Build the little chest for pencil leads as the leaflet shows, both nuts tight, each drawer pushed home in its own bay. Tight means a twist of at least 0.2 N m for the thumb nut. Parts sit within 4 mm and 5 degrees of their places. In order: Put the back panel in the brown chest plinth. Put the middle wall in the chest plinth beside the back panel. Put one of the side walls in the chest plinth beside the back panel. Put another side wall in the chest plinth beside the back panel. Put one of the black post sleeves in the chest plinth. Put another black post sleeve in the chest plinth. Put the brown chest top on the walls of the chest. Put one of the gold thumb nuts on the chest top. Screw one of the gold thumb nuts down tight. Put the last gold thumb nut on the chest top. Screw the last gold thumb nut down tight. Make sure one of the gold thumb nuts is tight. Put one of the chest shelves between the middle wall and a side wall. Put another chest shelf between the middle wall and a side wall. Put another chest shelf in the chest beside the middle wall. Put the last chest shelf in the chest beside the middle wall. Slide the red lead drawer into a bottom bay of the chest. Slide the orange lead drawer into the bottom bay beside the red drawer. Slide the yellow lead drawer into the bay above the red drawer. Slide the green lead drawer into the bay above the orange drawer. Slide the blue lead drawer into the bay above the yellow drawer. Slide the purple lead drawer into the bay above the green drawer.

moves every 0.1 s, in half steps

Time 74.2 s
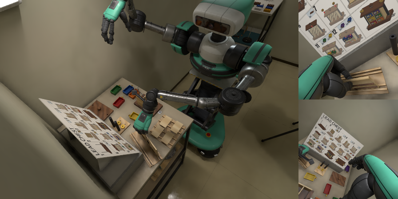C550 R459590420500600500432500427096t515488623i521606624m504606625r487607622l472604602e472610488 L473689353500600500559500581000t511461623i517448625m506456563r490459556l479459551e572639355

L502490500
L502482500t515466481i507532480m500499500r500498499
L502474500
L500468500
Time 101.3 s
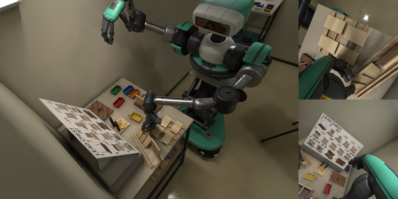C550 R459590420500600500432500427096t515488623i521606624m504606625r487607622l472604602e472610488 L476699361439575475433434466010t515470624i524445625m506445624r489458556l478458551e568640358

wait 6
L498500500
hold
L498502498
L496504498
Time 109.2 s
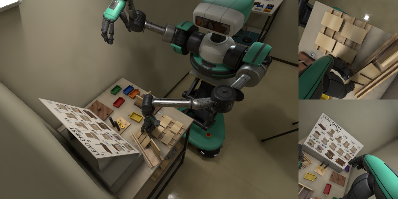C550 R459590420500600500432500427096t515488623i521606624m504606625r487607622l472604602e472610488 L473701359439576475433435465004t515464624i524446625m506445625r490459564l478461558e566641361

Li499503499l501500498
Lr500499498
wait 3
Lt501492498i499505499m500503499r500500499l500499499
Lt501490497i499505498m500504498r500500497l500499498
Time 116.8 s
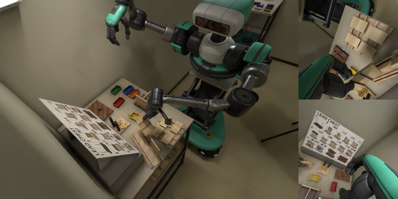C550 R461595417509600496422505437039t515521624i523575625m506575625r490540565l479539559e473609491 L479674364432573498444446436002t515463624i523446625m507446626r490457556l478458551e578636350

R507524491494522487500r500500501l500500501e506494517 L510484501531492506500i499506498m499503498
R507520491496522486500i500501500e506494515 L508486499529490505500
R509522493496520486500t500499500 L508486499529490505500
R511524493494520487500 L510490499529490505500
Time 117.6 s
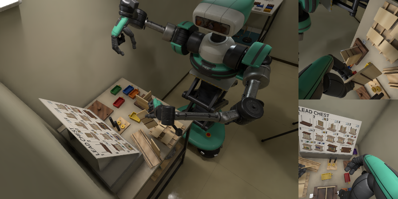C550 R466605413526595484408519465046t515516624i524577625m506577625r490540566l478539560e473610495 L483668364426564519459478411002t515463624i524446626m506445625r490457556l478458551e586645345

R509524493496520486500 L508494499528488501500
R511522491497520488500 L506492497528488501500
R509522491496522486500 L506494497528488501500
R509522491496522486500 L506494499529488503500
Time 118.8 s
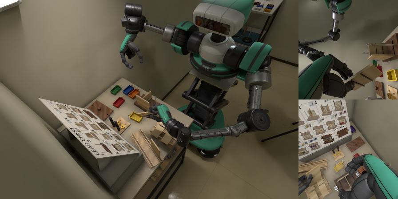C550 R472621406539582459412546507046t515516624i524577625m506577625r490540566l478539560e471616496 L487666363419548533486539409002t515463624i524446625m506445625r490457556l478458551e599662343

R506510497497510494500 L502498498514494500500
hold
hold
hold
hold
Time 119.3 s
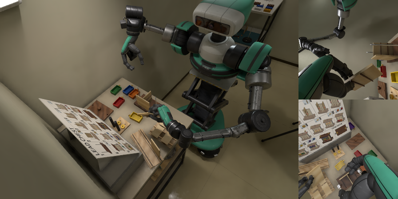C550 R473622406540581456413548511046t515516624i524577625m506577625r490540566l478539560e471616496 L487665362418545534488545411002t515463624i524446625m506445625r490457556l478458551e600664344

R506510497499508494500 L504502500512494499500e507524507
R509520495497518488500 L506502497524490499500e514544512
R511524493497522488500e501504508 L508502497528488499500e516550516
R511524493497520488500 L507502495528488499500
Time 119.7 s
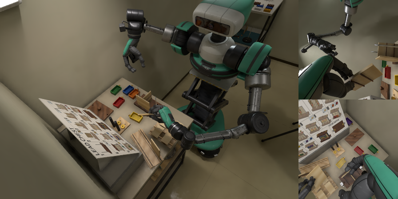C550 R475626404540577450418554519046t515516624i524577625m506577625r490540566l478539560e471617497 L488666362416541535494557418002t515463624i524446625m506445625r490457556l478458551e603672346

R511520493494520487500 L507500495528488499500e520540518
R509524493496522486500 L505502495528486497500
R511524491496522486500 L506502497530486496500e517544524
R513524488496520486500 L507502495530488498500
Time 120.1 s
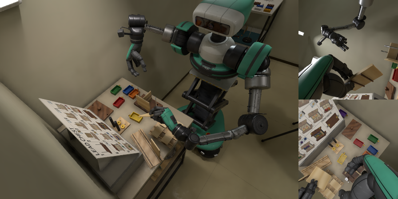C550 R477631402538572442428563530046t515516624i524577625m506577625r490540566l478539560e470619498 L489666361413536535503573432002t515463624i524446625m506445625r490457556l478458551e607680350

R513524488494520487500 L506504497528488499500e517540526
R512524486494522487500 L505502495528486499500t501491497i499507497m500503499
R512524486496522486500 L506502497528486499500e517538528
R514524484496520486500 L507502495528486499500e516540532
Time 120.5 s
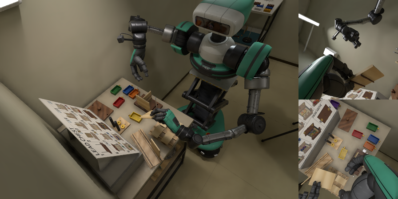C550 R479636399535566433440571538046t515516624i524577625m506577625r490540566l478539560e470620498 L490666360410530533510586450002t515463624i524447625m506445626r490457556l478458551e611688355

R514524484496520486500 L507504495528486499500i498505498e514540535
R516524484496522486500 L505504495528486499500
R516524484494522487500 L505502495528486499500
R514524482494520487500 L505502495528486499500e514530535
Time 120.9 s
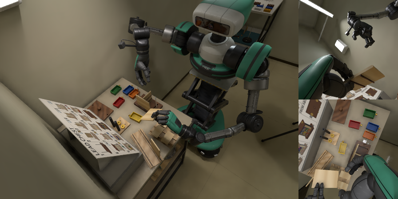C550 R483641395530560426455577544046t515516624i524577625m506577625r490540566l478539560e469622497 L491667359407524529516594471002t514463624i523447625m506445626r490457556l478458551e614695362

R514524482496520486500 L507506495528486499500e509534543
R514524484496522486500 L507506493528486499500
R516522484496522486500 L507506493528486499500
R516522484494522487500 L505506493526486499500
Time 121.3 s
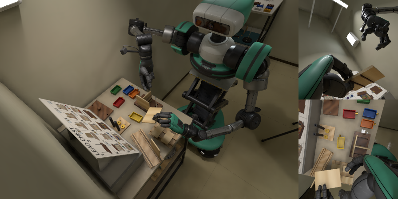C550 R486646391523555420471583548046t515516624i524577625m506577625r490540566l478539560e468623495 L493668357405520524519598493002t514463624i523447625m506445626r490457556l478458551e617702370

R514522484495520489500 L505506495526484499500
R514522484497520488500 L507508495528484499500
R514522482496522486500 L507508493528484499500e504526550
R514524482494522487500 L505508491526484501500
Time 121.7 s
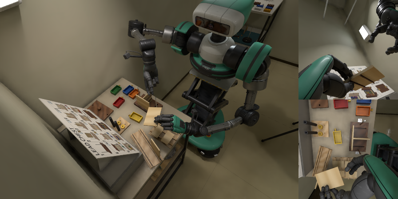C550 R489651387515550415487586549046t515516624i524577625m506577625r490540566l478539560e468624493 L494670356403517517519597516002t514463624i523447625m506445626r490457556l478458551e620706379

R514524484494520487500 L505508491526482501500
R516524484496520486500 L505510493526484499500
R518522484496522486500e499498488 L505508495522486499500
R518522482496520486500 L505506495518488502500
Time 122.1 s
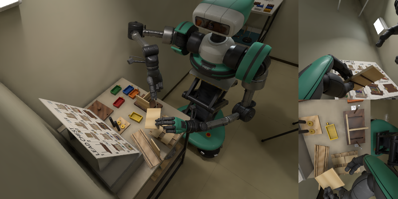C550 R492657383505547412504588547046t515516624i524577625m506577625r490540566l478539560e467625491 L495672354401515508517592536002t514463624i523447625m506445626r490457556l478458551e620710388

R514520484497518488500 L503504496514490500500
R511518489497514490500 L500504498510492499500
R507510493497510492500 L500502500
R505506495498508496500 Lt503491497m500504498
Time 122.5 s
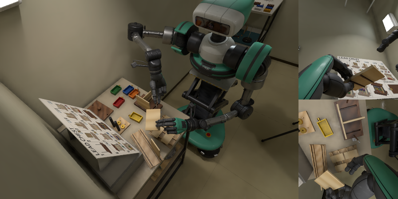C550 R494660380499544410516589544046t515516624i524577625m506577625r490540566l478539560e467626489 L495673353401514503514589544002t514463624i523447625m506445626r490457556l478458551e620711392

hold
R502500498 L500498500
R500498500500500498500
hold
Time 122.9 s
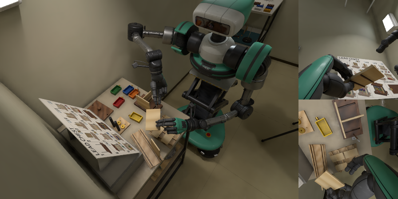C550 R494661379498544410517589543046t515516624i524577625m506577625r490540566l478539560e467626488 L495672353401514503514589543002t515463624i523447625m507445625r490457556l478458551e620711392

hold
R500500500
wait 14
R502502498498502500500t500501500i500499500m500499500
R503506494496504498500t500505500i500495500m500495500
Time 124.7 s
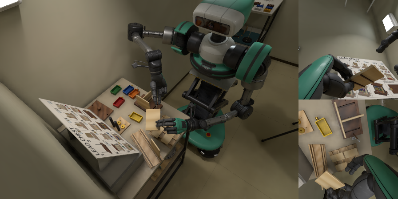C550 R494661379497543410518589542046t515516624i524577625m506577625r490540566l478539560e467626488 L495672353401514503514589543002t515463624i523447625m507445625r490457556l478458551e620711392

R503510490494506497500
R502514486490508497500t500505500i500495500m500495500
R504514483490508497500t500504500i500495500m500496500
R504514481492506497500t500504500
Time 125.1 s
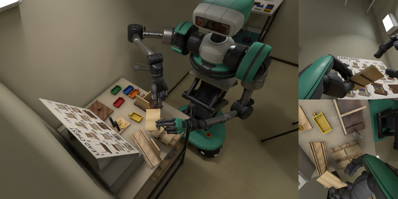C550 R495663376493538408522591535034t515522624i524571625m506571625r490540566l478539560e467628488 L495673353401514503514589543002t515463624i523447625m507445625r490457556l478458551e620711392

R504512479494504499500t500508499i500496499m500496499r500500499l500500499
R502510480t500501500i500499500m500499500r500501500l501500500
R500508480r500501500
R498506484t500498500r500500501
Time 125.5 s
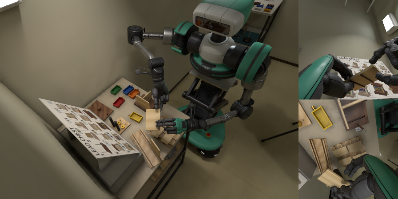C550 R495666371492535407523592532028t515526624i524568625m506569625r490541566l479539559e467629484 L495672353401514503514589543002t515463624i523447625m507445625r490457556l478458551e620711392

R499504488t500499500
R499502492
R500500496r500500499
hold
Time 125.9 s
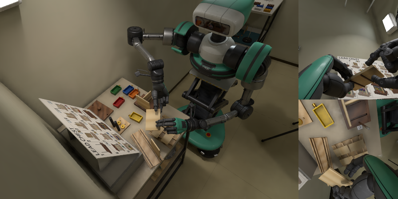C550 R494667369492535407523592533029t515525624i524568625m506569625r490540566l479539560e467629482 L495672353401514503514589543002t515463624i523447625m507445625r490457556l478458551e620711392

hold
hold
Lt504491497m499505498
hold
hold
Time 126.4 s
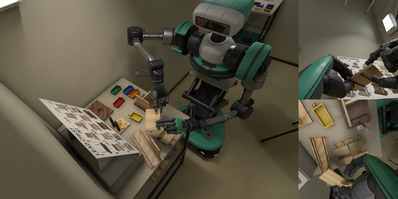C550 R494667369492535407523592533029t515525624i524568625m506569625r490540566l479539560e467629482 L495672353401514503514589543002t515463624i523447625m506446625r490457556l478458551e620711392

hold
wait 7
Lt502490497i499505498m500503498
hold
hold
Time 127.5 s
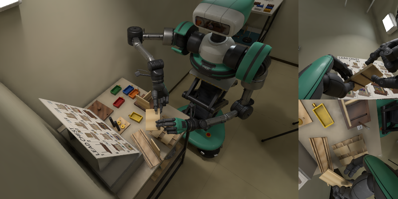C550 R494666369492535407523592533029t515525624i524568625m506569625r490540566l479539559e466629482 L495672353401514503514589543002t515463624i524447625m506446625r490457556l478458551e620711392

hold
hold
R500496496504500498500t500503500i500496500m500496500
R499494494508498497500t500504500i500495500m500495500
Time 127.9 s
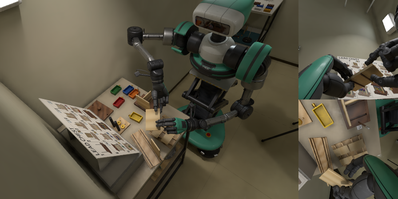C550 R494666369492537407524591534025t515526624i524567626m506567625r490540566l479539560e467629482 L495672353401514503514589543002t515463624i524447625m506445625r490457556l478458551e620711392

R499492494510496499500t500504500i500495500m500495500
R499494494508496499500t500504500i500497500m500496500
Rt499500500m500499500
Rt500507498i499495498m500496498r500500499l500500499
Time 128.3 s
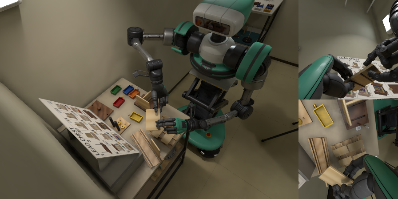C550 R494665368494541409523589539018t515529624i524562625m506563625r490540566l479539559e467628479 L495673353401514503514589543002t515463624i524447625m506445625r490457556l478458551e620711392

Rt500501500i500499500m500499500r499500500l499500500
Rt501504499i500498499m500498499r499500500
Rt500498501i501501501m500500501r500500501l500500501
Rt500502501i500497501m500496501
Ri500497501
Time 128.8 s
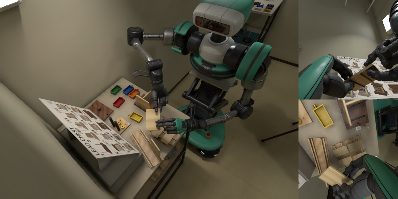C550 R494665368494541409523589539012t515532624i524560626m506559626r490540566l478539560e467628479 L495672353401514503514589543002t515463624i524447625m506445625r490457556l478458551e620711392

Rt500504500i500494500m500495500
Rt500505500i500493500m500494500
Rt500505500i500494500m500494500
R500498500t500502500i500495499 Lt501491497m500503499
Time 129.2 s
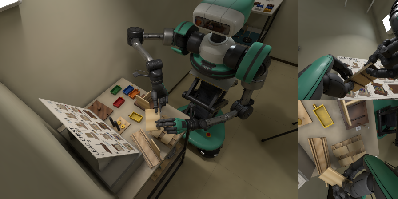C550 R494665368494541409523589539003t515535625i524554626m506554626r490540566l479539560e467628479 L495672352401514503514589543002t515462624i524446625m506446625r490457556l478458551e620711392

Rt500505498i499497498m500498498r500500499l500500499
Rt501511496i498495498m499496497r500500497l501500497
Rt502516494i498494497m499495496
Ri498493497r500500497
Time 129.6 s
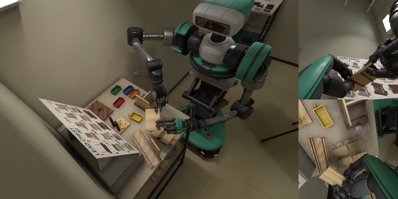C550 R494665368494541409523589539001t515537624i524554626m506554625r490540564l479539557e467628479 L495672353401514503514589543002t515462624i524446625m506445625r490457556l478458551e620711392

Ri498491497m500493497r500500497l501500497
Rr500500497
Rr500500497
Rt501514495r500500497l500500498
hold
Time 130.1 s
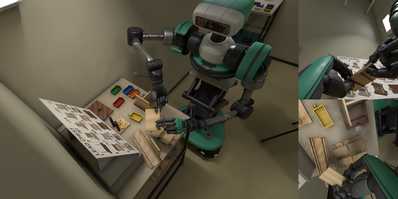C550 R494665368494541409523589539001t515537624i524553626m507553626r490540560l479539554e467628479 L495672353401514503514589543002t515462624i524446625m506445625r490457556l478458551e620711392

hold
Rr500501498l500501498
hold
hold
Rr499501499l500501499
hold
hold
Rr500502499l500501500
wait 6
Lt500493498
Lt500497499i499503499m500501499
Lt500501500i500499500m500499500
hold
Lt500501500i500498500m500498500
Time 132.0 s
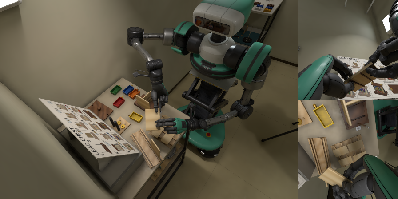C550 R494665368494541409523589539001t515537624i524553626m507553626r490543556l478542551e467628479 L495672353401514503514589543004t515464624i524445626m506444625r490457556l478458551e620711392

Lt500502500i500498500m500498500
Lt500504500i500496500m500496500
Lt500510500i500489500m500490500r500502504l501502502
Lt500514500i500485500m500485500r500501504l500501503
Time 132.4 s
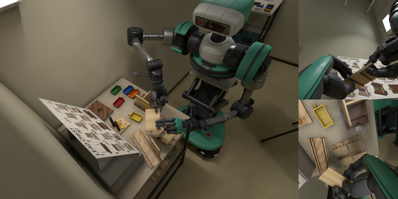C550 R494665368494541409523589539001t515537624i524553626m507553626r490543556l478542551e467628479 L495673353401514503514589543014t515468624i524440626m506439625r490458557l478458551e620711392

Lt500511500m500488500r500502507l501502506
Ll500501503
Lr500500503
Lr500500502l500500502
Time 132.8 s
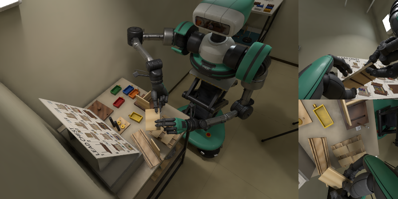C550 R494665368494541409523589539001t515537624i524553626m507553626r490543556l478542551e467628479 L495672353401514503514589543036t515479624i524428626m506427625r490459563l478460556e620711392

Lr500500502
hold
Lr500500502l500500502
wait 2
L508498501l501501501
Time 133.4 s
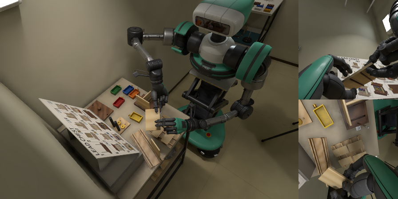C550 R494665368494541409524589539001t515537624i524553626m507553626r490543556l478542551e467628479 L495672353401514503514589543037t515479624i524428626m506427625r490459566l478460559e620711392

L516498500
L528498499
L538494498
L538492498500504502500
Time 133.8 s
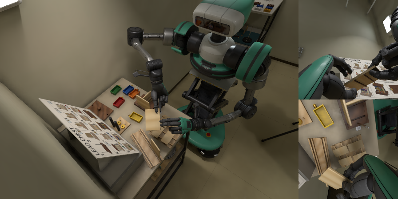C550 R494665368494541409523589539001t515537624i524553626m507553626r490543556l478542551e467628479 L502672352401514504514589543037t515479624i524428626m506427625r490460566l479461560e625711392

L534490498498508502500
R498496504502498500500 L526490495496512502500
R499490508506494503500 L517490490496518502500
R496484515511490507500 L509490487494522503500
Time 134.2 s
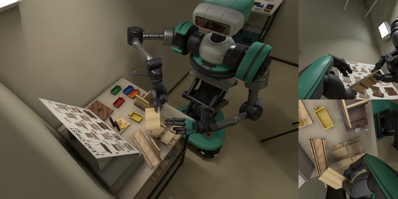C550 R494664369497544410521588542001t515537624i524553626m507553626r490543556l478542551e467627479 L507670351402512514517590539037t515479624i524428626m506427625r490460566l479461560e630709387

R494480521513488509500 L503490488494524503500
R493476525515486508500e504478503 L501488488494524501500e489486459
R493476527517484508500 L501488488492524499500
R493476527517482510500 L500490486492524497500
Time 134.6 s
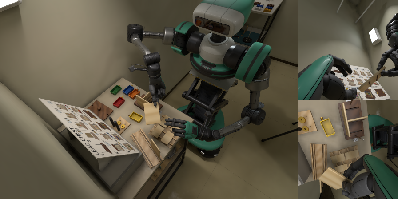C550 R493660375503554416510584554001t515537624i524553626m507553626r490543556l478542551e468624479 L507667349406513531523592531037t515479624i524428626m506427625r490460566l479461560e629706378

R495476527517482510500 L500490486494524497500
R497480529517484510500 L501490488493524495500
R497484529517484510500 L501490488493522493500
R500486530518484512500 L499490488493522491500
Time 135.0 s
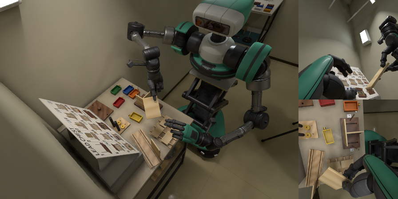C550 R492656382509565424496576565001t515537624i524553626m507553626r490543556l478542551e468621479 L508666347413519546532592521037t515479624i524428626m506427625r490460566l479461560e626700368

R504488532518484512500 L499492488491522489500
R504490530519484510500 L499492488491520489500
R502490530519484510500 L497492488490520487500
R502488530517482510500 L495492489490518485500
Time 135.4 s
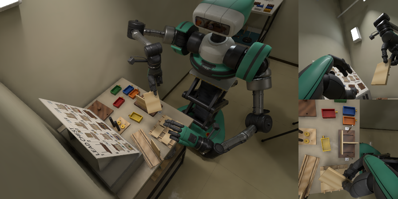C550 R493654389512575435481566573001t515537624i524553626m507553626r490543556l478542551e469618479 L507665345424530558543590509037t515479624i524428626m506427625r490460566l479461560e623692358

R502488530517482510500 L494494487490516483500
R504488532517484510500 L495494489490516483500
R504488532517484510500 L495496489490514483500
R504488530517484510500e508476501 L493496489490512481500
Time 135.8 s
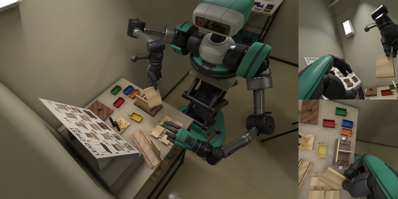C550 R493652396514584447467554577001t515537624i524553626m507553626r490543556l478542551e470615478 L506665342436544563554584497037t515479624i524428626m506427625r490460566l479461560e618684351

R502486530517484510500e512466503 L491496489489510479500
R504486530517482510500e515464504 L488498487487508479500
R504488532519482510500e517466504 L486500488487506477500
R503490528519484510500e519466504 L486498488487504477500
